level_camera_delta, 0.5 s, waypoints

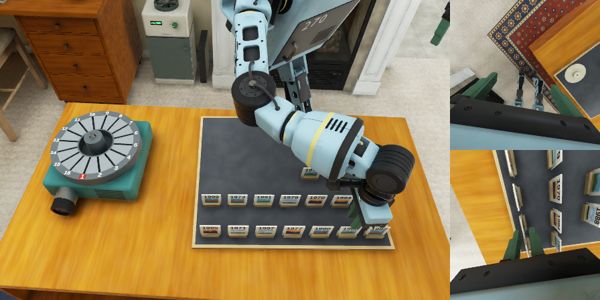R 303 727 349, -1 100 0, -5 0 100, 18. L 605 534 801, 0 100 0, -83 0 -56, 110. Base. Camera 818, 0 80 60, 100 0 0

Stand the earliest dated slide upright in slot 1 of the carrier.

R501502498500504499500 L500500500 B500500500
